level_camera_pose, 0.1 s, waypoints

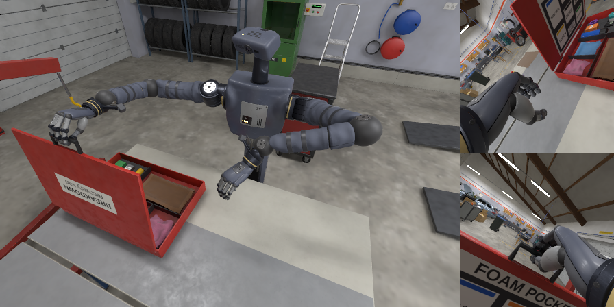R -539 450 553, -25 62 -75, -22 -79 -57, 0, tips 16 38 123, 22 52 124, 5 50 124, -12 55 120, -28 56 110. L -2 664 522, -15 98 -9, 83 18 52, 39, tips 15 -20 124, 21 -74 125, 4 -74 126, -13 -74 122, -27 -77 109. Base. Camera 982, 1 67 74, 100 -1 0
R365613388475562425478421443000t500500500i500500500m500500500r500500500l500500500 L499666381485598491583518552039t500500500i500500500m500500500r500500500l500500500 B500500500

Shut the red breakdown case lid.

R369614398475562426477422442001t501521491i498489495m500498499l501493498 L499666381485598490583518552039t500499500 B500500501
